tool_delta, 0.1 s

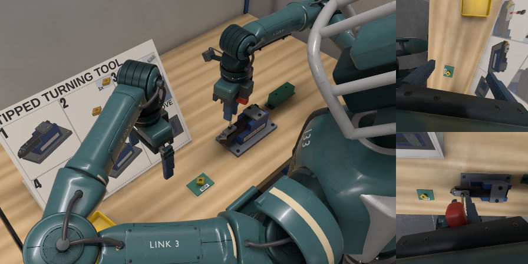R 87 646 656, 0 100 0, 55 0 84, 17. L -98 608 485, 0 100 0, -67 0 74, 110. Base. Camera 785, 0 74 67, 100 -1 0

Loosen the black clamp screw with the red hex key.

R500501499500500553483 L500500500500500500500
